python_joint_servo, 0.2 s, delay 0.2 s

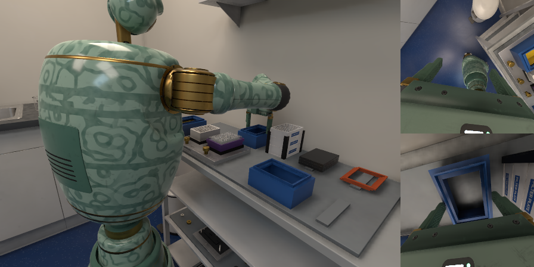R joints 90 29 -78 61 117 -113 88, 620 -248 85, 0 0 -100, -35 -94 0, 109. L joints 134 75 -109 123 147 -121 106, 380 345 219, 0 0 -100, 29 -96 0, 110. Torso joints 305. Base. Camera -368 -533 400, 80 50 -33, 53 -85 1
right.servo_j([1.563, 0.513, -1.363, 1.068, 2.036, -1.975, 1.543])
right.gripper.move(0.109)
left.servo_j([2.343, 1.305, -1.907, 2.145, 2.569, -2.115, 1.848])
left.gripper.move(0.110)
torso.move(0.305)
base.move(0.000, 0.000, 0.000)

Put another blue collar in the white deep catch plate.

right.servo_j([1.562, 0.510, -1.363, 1.065, 2.033, -1.972, 1.541])
right.gripper.move(0.081)
